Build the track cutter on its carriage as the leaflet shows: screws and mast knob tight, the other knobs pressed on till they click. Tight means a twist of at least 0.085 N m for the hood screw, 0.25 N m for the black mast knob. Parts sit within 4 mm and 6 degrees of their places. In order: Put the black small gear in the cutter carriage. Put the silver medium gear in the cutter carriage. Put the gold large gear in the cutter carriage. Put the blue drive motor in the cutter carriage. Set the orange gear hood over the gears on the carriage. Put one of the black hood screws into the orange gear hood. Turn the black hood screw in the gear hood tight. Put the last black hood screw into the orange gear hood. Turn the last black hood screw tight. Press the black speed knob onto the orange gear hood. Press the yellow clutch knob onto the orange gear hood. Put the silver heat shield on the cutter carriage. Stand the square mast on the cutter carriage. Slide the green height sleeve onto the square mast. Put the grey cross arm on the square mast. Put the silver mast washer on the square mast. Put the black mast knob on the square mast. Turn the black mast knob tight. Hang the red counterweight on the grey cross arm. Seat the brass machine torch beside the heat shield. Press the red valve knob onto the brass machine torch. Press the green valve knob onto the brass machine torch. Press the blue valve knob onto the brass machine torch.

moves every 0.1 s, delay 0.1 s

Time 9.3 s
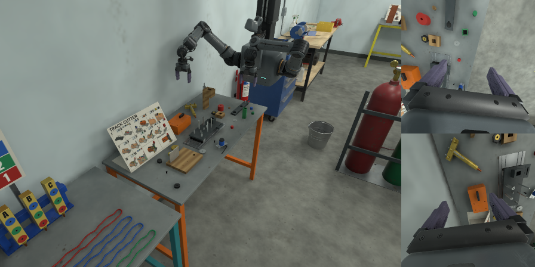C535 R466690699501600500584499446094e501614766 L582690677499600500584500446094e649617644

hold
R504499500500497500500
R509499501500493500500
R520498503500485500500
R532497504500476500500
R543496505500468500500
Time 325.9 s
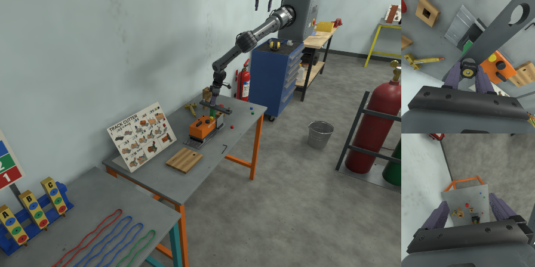C535 R622590809500600500584500445094e697512826 L518717660478598501494500400036e562597613

hold
hold
hold
hold
L500500500500500500514
L500500500500500500513
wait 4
L500500500500500499500
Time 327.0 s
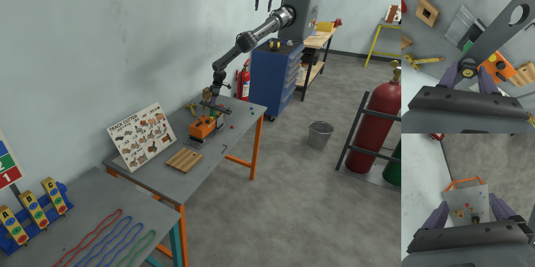C535 R622590809500600500584500445094e697512826 L518717660478598501494500400049e562597613

L501499500500500497500
L500499501500500493500
L500500500500500489500
L501501500499500488500
L501502500499500489500
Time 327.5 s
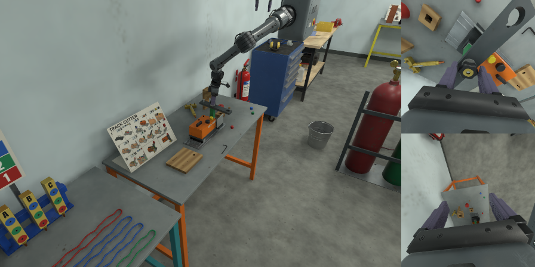C535 R622590809500600500584500445094e697512826 L519717660488599501494501400049e560599615

L501503500500500493500
L500501500500500497500
hold
hold
L500500500500500500460
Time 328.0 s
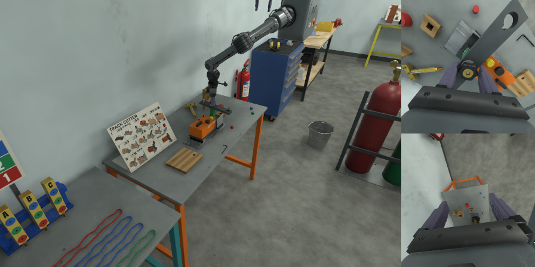C535 R622590809500600500584500445094e697512826 L519718660499600501494501400049e558601619

L500500500500500500460
L500500500500500500460
L500500500500500500460
L500500500500500500464
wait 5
L500500500500510500506
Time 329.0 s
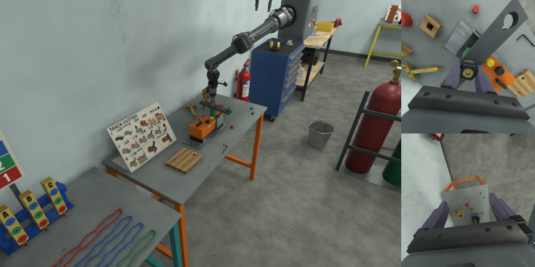C535 R622590809500600500584500445094e697512826 L519718660499600501494501400036e558601619

L500500501500523500500
L500500501500536500500
L500500501500545500500
L500500501500550500500
L500500501500551500500
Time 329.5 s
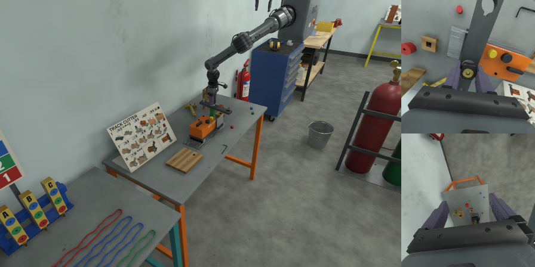C535 R622590809500600500584500445094e697512826 L519718660500600501439500421036e558600619

L501500501500550500500
L501500501500550500500e497495502
L500500501500551500500
L500500500500551500500
L501500500500550500500
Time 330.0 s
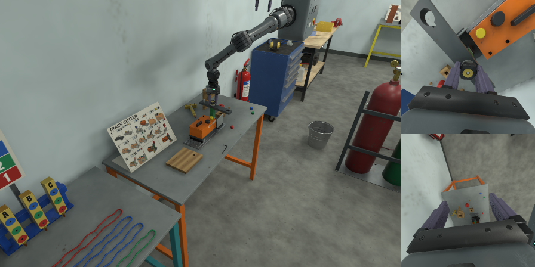C535 R622590809500600500584500445094e697512826 L518718661500600500400500505036e556599620

L501500501500550500500
L501500501500550500500
L501500500500550500500
L501500500500551500500e497496502
L500500500500551500500
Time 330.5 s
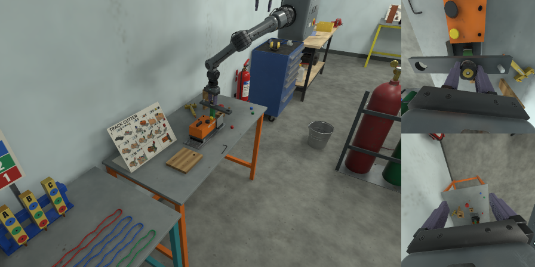C535 R622590809500600500584500445094e697512826 L519718661500600499439500579036e556598620

L500500500500550500500
L501500500500550500500
L501499500500550500500
L500499500500551500500
L500499500500551499500e496495503
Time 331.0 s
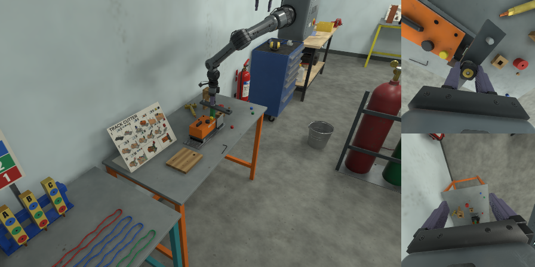C535 R622590809500600500584500445094e697512826 L519718661499600499539501592036e555596621

L500499500500550499500
L500499500500550500500
L500499500500550500500
L500499500500551500500
L500499499500549500500
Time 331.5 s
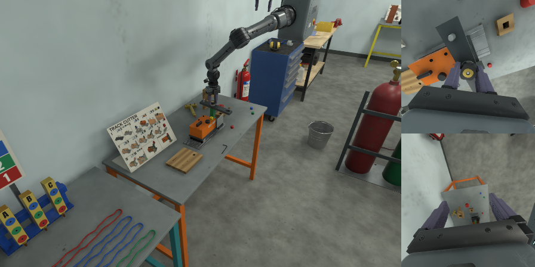C535 R622590809500600500584500445094e697513826 L520718661499600500598501521036e553594622

L500499499500540500500e497495503
L500499499500529500514
L500499500500515500513
hold
L500499500500501500500
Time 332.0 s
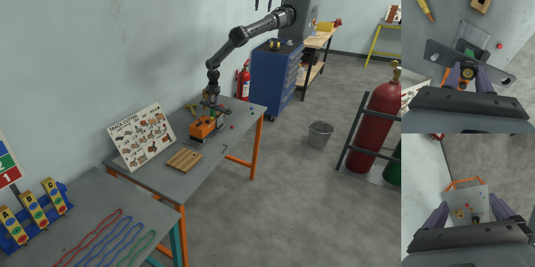C535 R622590809500600500584500445094e697512826 L520718661499600500594501467036e553593623

hold
hold
L500500500500498500500
L500500500500488500500
L500501500500476499500
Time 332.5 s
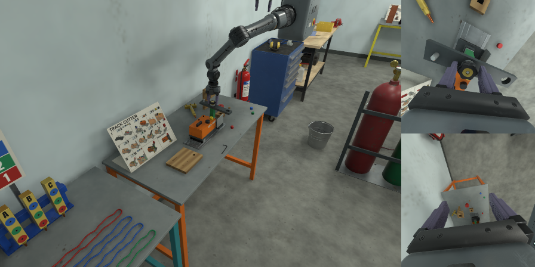C535 R622590809500600500584500445094e697512826 L520718661499600500595501467049e553593623

L500501500500463499500
L500500500500453500500
L500500499500448500500
L500500500500447500500
L500500500500447500500
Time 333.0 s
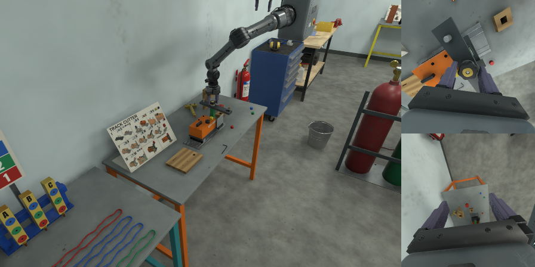C535 R622590809500600500584500445094e697512826 L520718661500600500588500548049e554595622

L500500500500448500500
L500500500500448500500e501502499
L500500500500447500500
L500500500500447500500
L500500500500447500500
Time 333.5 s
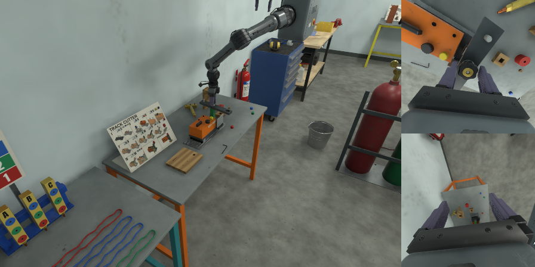C535 R622590809500600500584499445094e697512826 L519718661500600500507500600049e555597621

L500500500500448500500
L500500500500448500500e500501500
L500501500500447500500
L499500501500447500500
L500500500500447500500
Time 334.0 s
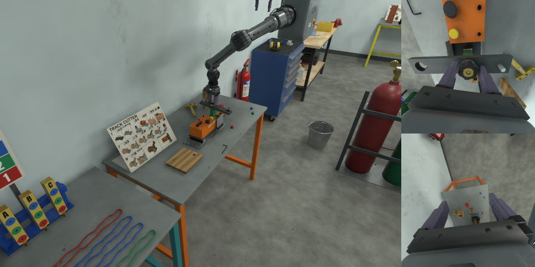C535 R622590809500600500584500445094e697513826 L519718661500600500426500567049e556598620

L500500500500447500500
L500500499500448500500
L500500500501448500500
L500500500501447500500e500500500
L500500500500447500500
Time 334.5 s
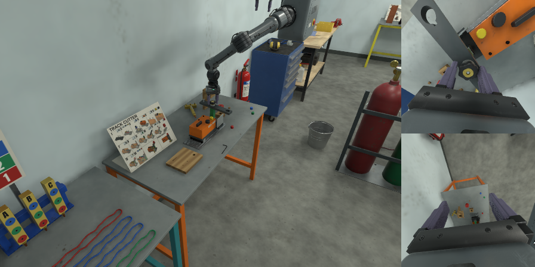C535 R622590809500600500584500445094e697512826 L519718660500600501407500464049e557599619

L499500501500447500500
L501501500500447500500
L501501500500448500500
L500500500501449500500
L500500500501458500500
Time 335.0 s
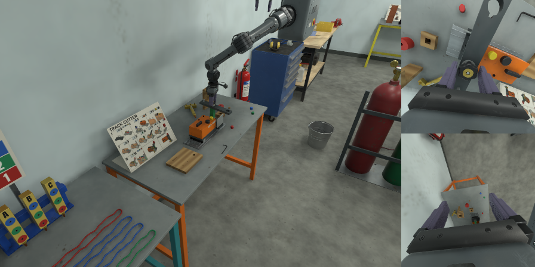C535 R622590809500600500584500445094e697512826 L519718660499600500471500404049e558601619

L500500500500470500484
L500500501500484500500
hold
hold
hold
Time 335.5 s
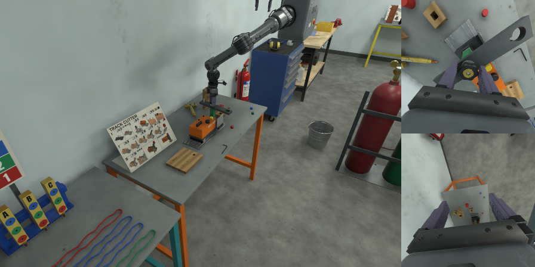C535 R622590809500600500584500445094e697512826 L519718660499600500519501402046e559602618

hold
hold
L500500500500500500496
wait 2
L500500500500512500500
L500500500500525500500
L500500500500538500500e497496502
L500500500500548500500
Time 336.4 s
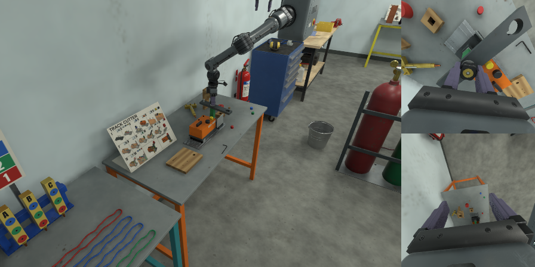C535 R622590809500600500584500445094e697512826 L519718660499600501493501400036e558601619

L500500500499552500500
L500500500499553500500
L500500500500553500500
L500500500500554500500
L500500500499554500500
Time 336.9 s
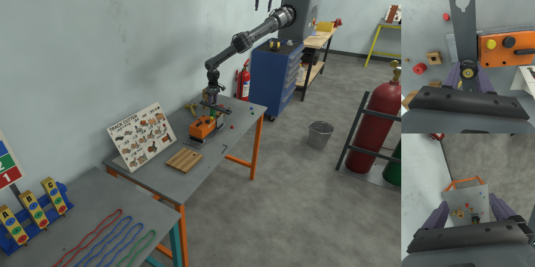C535 R622590809500600500584500445094e697512826 L519718660500600501418500443036e558600619

L500500500499553500500e496495503
L500500500500553500500
L500500500500553501500
L500500500500554501500
L500500500500554500500
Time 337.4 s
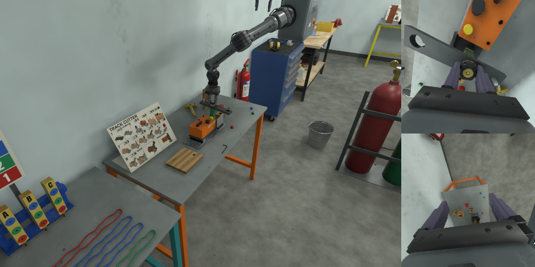C535 R622590809500600500584500445094e697512826 L519718661500600501408500540036e556598620

L500500500500553500500
L500500500500553501500
L500500500500554501500e497495502
L500500500500554500500
L500500500500553500500
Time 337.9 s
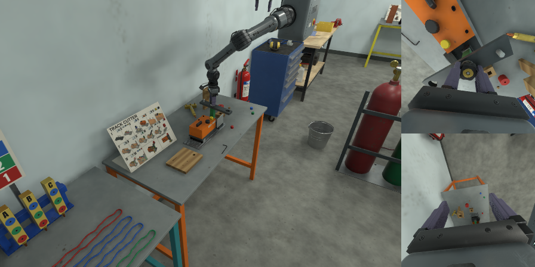C535 R622590809500600500584500445094e697512826 L519718661500600500497500600036e555596621

L500500500500553501500
L500500500500554501500
L500500500500553500500
L500499500500553500500e496494503
L500499500500554500500
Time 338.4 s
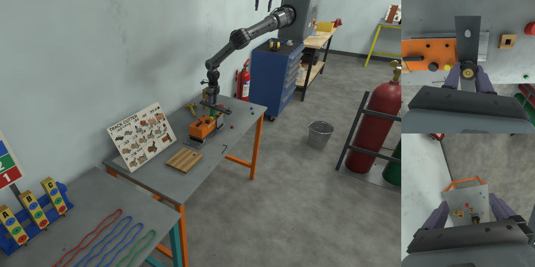C535 R622590809500600500584500445094e697512826 L519718661500600499577501564036e554596622

L500499500500554500500
L500499500500551500500
L500499500500542500500
L500499500500531500514
L500499500500517500513
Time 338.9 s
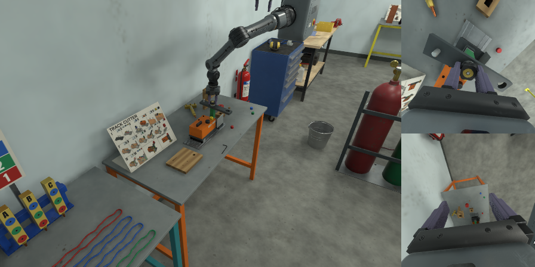C535 R622590809500600500584500445094e697512826 L520719661499600500597501475036e553593623

hold
hold
L500500500500498500500
L500500500500488500500
L500500500500476500500
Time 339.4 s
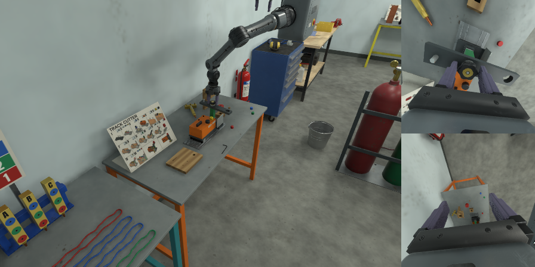C535 R622590809500600500584500445094e697512826 L519718661499600500592501461050e553593623

L500501500500463500500
L500501500500453500500
L500500500500448500500e501500499
L499500499501447500500
L499499500501447500500
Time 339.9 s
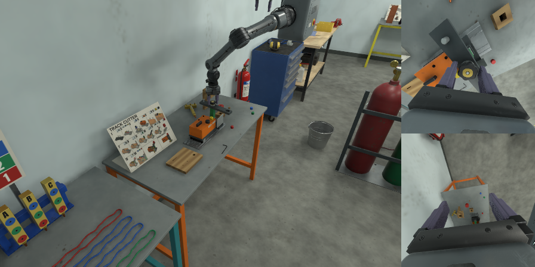C535 R622590809500600500584499445094e697512826 L520719661499600499594501533049e553594622

L501500499500447500500
L500500500500448500500
L500500500500448500500
L500500500500447500500
L500501500500447500500
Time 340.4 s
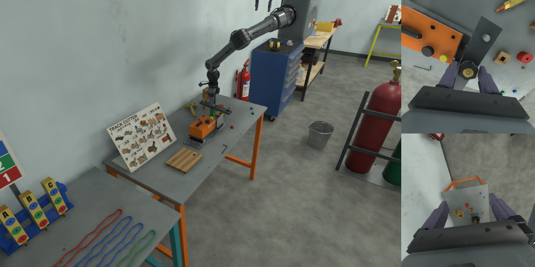C535 R622590809500600500584500445094e697512826 L519718661500600500523501597049e555596621

L500500500500448500500
L500500500501448500500e500500500
L500500500501447500500
L500500500500447500500
L501500500500447499500
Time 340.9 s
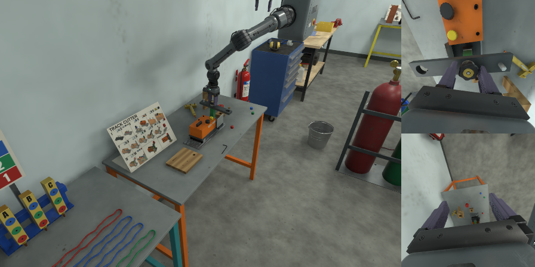C535 R622590809500600500584500445094e697512826 L519718661500600501423500564049e556598620

L500500501500447500500
L499500500500448500500
L500500500500448500500
L500500500500447500500
L500500501501447500500
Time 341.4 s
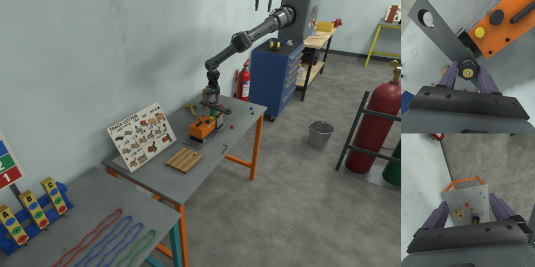C535 R622590809500600500584500445094e697512826 L518718660500600500405500470049e557600619

L500500500501448500500e500500500
L500500499500447500500
L500500501500447500500
L501501500500449500500
L500500500500459500500
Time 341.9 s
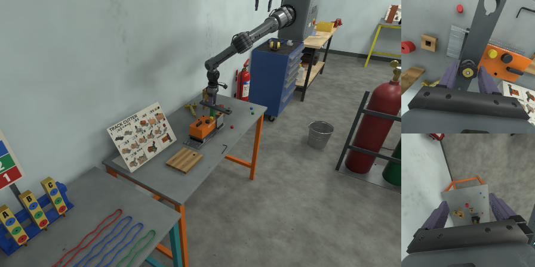C535 R622590809500600500584500445094e697512826 L519719660499600500465500406049e558601619

L500500500501470500484
L500500500501484500500
L500500500500495500500
hold
hold
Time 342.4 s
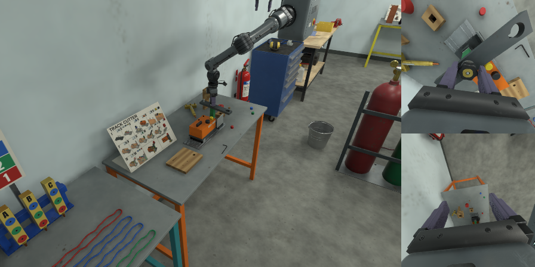C535 R622590809500600500584500445094e697512826 L519719660499600500512501401036e559602619

hold
hold
L500500500500500500496
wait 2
L500500500500511500500
L499500500500524500500
L499500500500537500500
L500500500500547500500
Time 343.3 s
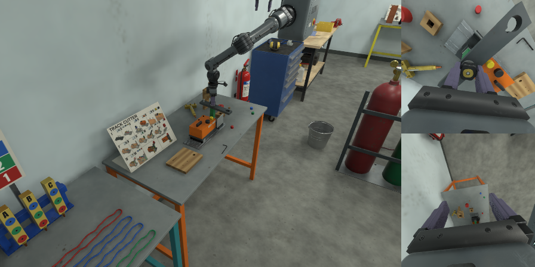C535 R622590809500600500584500445094e697512826 L519719660499600501494501400036e558602619

L500500500500552500500e495494503
L500500500499553500500
L500500500499553500500
L500500500500552500500
L500500500500552500500
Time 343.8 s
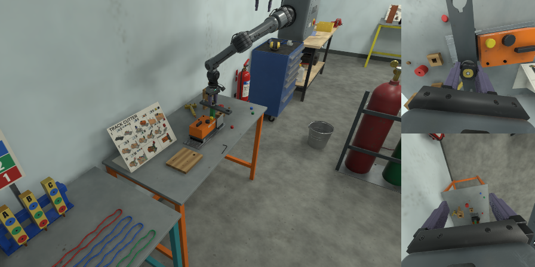C535 R622590809500600500584499445094e697512826 L519719660500600501415500447036e557600620

L500500500500552500500
L500500500500553501500
L500500501500553501500
L500500500500552500500
L500500500500552500500
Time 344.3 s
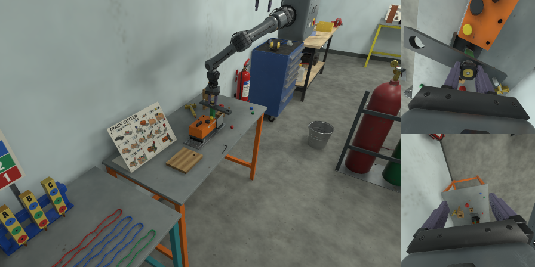C535 R622590809500600500584500445094e697512826 L519719661500600501410500543036e556599620

L500500500500553501500e497495502
L500499500500553501500
L500499500500552500500
L500499500500552500500
L500499500500553500500
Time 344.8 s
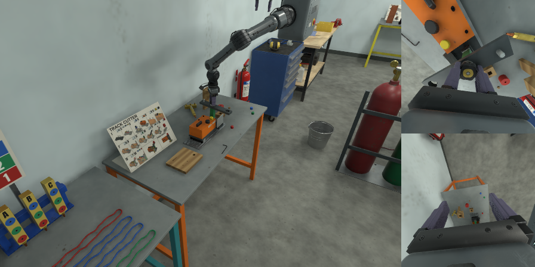C535 R622590809500600500584500445094e697512826 L519719661500600500496500600036e555597621

L500499500500553500500
L500499500500552500500e497495502
L500499500500552500500
L500499500500553500500
L500499500500553500500
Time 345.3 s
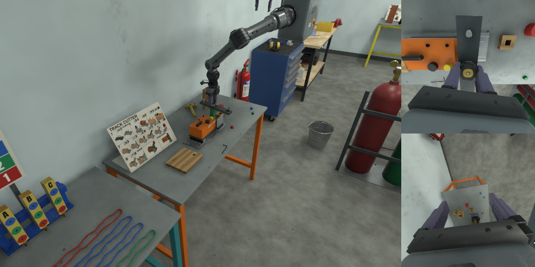C535 R622590809500600500584499445094e697512826 L519719661500600499582500557036e554595622

L500499500500552500500
L500499500500550500500e497495503
L500499500500542500500
L500499500500530500515
L500499500500516500513
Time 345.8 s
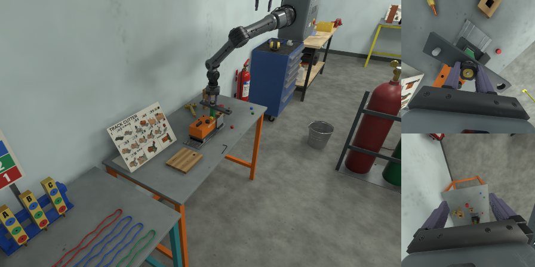C535 R622590809500600500584500445094e697512826 L519719661499600500597500478036e552593623

hold
hold
L500500500500498500500
L500500500500489500500
L500500500500477500500
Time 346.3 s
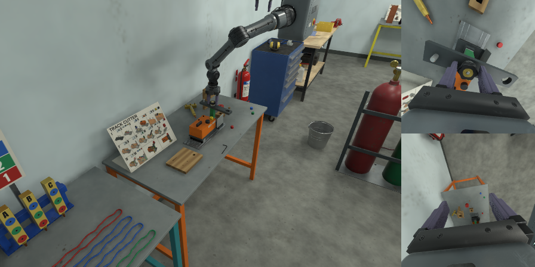C535 R622590809500600500584500445094e697512826 L519719661499600500594501467049e552593623

L500500499500463500500
L500500500500452500500
L500500500500448500500
L500500500500448500500e501501499
L500500499500447500500
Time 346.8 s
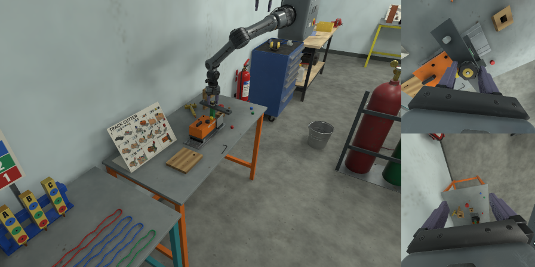C535 R622590809500600500584500445094e697512826 L519719661500600499593500536049e554595622

L499500500500447500500
L500501499500447500500
L500500500500447500500
L500500500500448500500
L500500500500448500500
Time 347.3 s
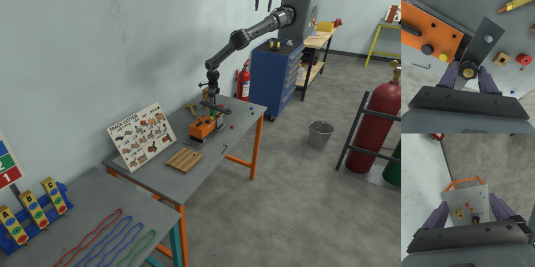C535 R622590809500600500584500445094e697512826 L519719661500600500519500598049e555597621

L500500500500447500500e501501499
L500500500500447500500
L500500501500448500500
L501500500500448500500
L500500500500447500500
